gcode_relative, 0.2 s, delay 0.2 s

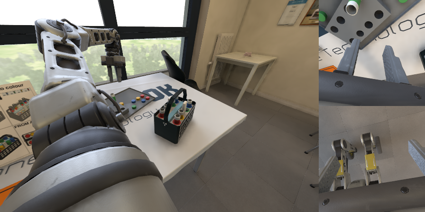R 351 -199 1047, 0 0 -100, 0 -100 0, 110. L 179 682 963, -17 -22 -96, 77 -63 0, 38. Base. Head 58 36. Camera 86 74 1191, 43 69 -59, 85 -53 0

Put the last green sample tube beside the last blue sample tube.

T2 G91 G1 X-8.3 Y9.5 Z-17.5 A0.1 B-0.2 C-3.7 S37.6
